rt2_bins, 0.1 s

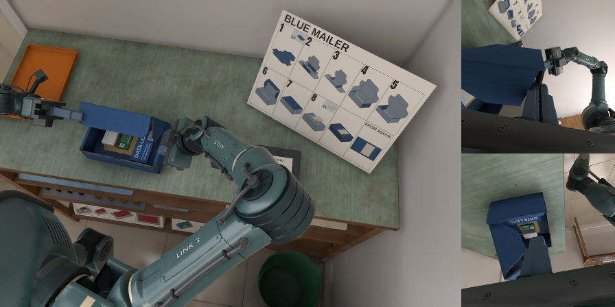R 410 -72 150, -9 61 -79, -97 -24 -7, 0. L 392 160 167, 24 -97 0, -47 -11 88, 2. Base. Camera 146 -380 984, 36 17 -92, 44 -90 1

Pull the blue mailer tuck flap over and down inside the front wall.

0 128 128 128 128 128 128 255 127 128 127 129 123 128 255 128 128 128
